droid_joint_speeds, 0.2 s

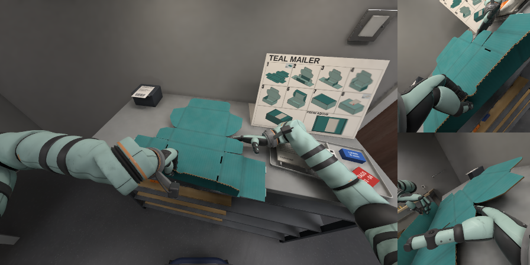R joints 46 49 -22 88 147 -91 41, 486 -141 870, -69 65 -33, 72 67 -18, 81, tips 68 -22 81, 22 120 82, 3 129 86. L joints 86 57 -62 142 92 -112 122, 411 79 895, -3 1 -100, -96 27 3, 0, tips 14 -32 104, 17 -42 105, 4 -43 104. Torso joints 154. Base. Head 0 31. Camera 212 -1 1266, 70 0 -72, 0 -100 0

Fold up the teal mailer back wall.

[-0.01, -0.02, -0.01, -0.03, 0.00, -0.01, -0.02, 0.00, 0.000, 0.000, 0.000, 0.000, 0.000, 0.000, 0.000, 0.000, 0.000, -0.12, -0.05, 0.08, -0.01, -0.01, -0.09, -0.01, 1.00, 0.000, 0.000, 0.000, 0.000, 0.000, 0.000, 0.000, 0.000, 0.000, 0.007, 0.000, 0.000, 0.00, 0.00, 0.00]
